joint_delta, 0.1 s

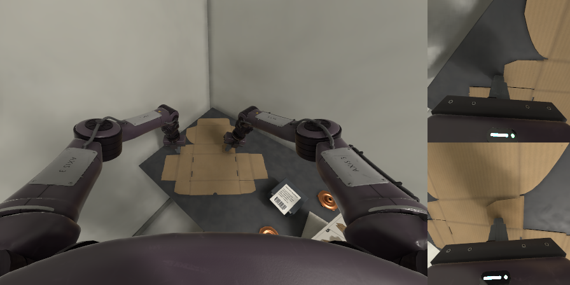R joints 74 12 -110 42 -51 22 -53, 602 -80 22, 0 33 -94, 1 -94 -33, 0. L joints 75 16 -111 41 -62 8 -59, 597 209 12, 0 1 -100, 2 -100 -1, 0. Torso joints 858. Base. Head 0 53. Camera 128 1 711, 60 0 -80, 0 -100 0

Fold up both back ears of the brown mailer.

R488481492469509514495501 L496484499483503507499505
